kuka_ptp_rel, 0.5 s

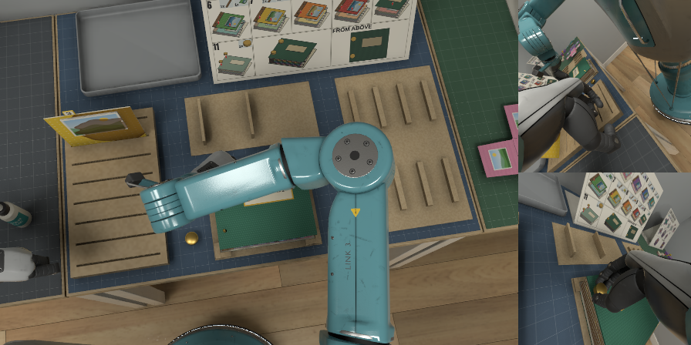R joints 111 17 -108 115 70 -103 145, 474 -104 55, 0 0 -100, 67 -74 0, 14, tips 15 31 124, 25 60 125, 6 60 125. L joints 114 82 -105 135 114 -58 -45, 345 227 93, 0 0 -100, -1 100 0, 23, tips 16 -20 106, 17 -73 107, 6 -44 74. Torso joints 206. Base. Camera 199 -143 979, 29 -4 -95, -14 -99 0

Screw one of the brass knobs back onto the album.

R: PTP_REL {A1 -0.09, A2 -0.14, A3 0.06, A4 -0.26, A5 0.32, A6 -0.09, A7 0.33}
R: GRIP(11.2)
R: SET_thumb({thumb_x -4.3, thumb_y -22.9, thumb_z 8.9})
R: SET_index({index_x 3.5, index_y 12.3, index_z 4.3})
R: SET_middle({middle_x 0.5, middle_y 12.1, middle_z 4.7})
L: PTP_REL {A1 -0.07, A2 0.09, A3 -0.05, A4 0.03, A5 -0.04, A6 0.05, A7 -0.10}
L: GRIP(23.2)
